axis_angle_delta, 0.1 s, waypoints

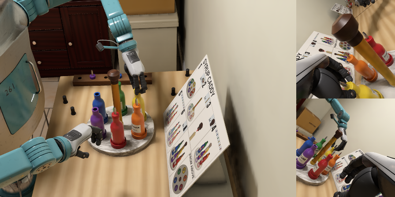R 422 -148 192, 15 38 -91, 38 83 41, 30, tips 15 24 124, 24 69 125, 6 69 125. L 473 178 160, 6 -1 -100, -67 74 -5, 16, tips 15 -32 124, 24 -62 125, 6 -63 125. Base. Camera 789 -874 1026, -20 74 -64, 97 23 -4

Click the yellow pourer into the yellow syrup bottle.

right position: 0.1 0.0 0.1; thumb: 0.0 -0.1 0.1; index: 0.0 -0.1 0.0; middle: 0.0 -0.1 0.0
left position: 0.0 0.0 0.1; rotation: 0.90 0.42 0.05 0.1; gripper: 0.1; thumb: 0.2 -1.6 -0.5; index: -0.2 1.0 -0.3; middle: 0.0 0.7 -0.3
base: 0.0 0.0 0.0
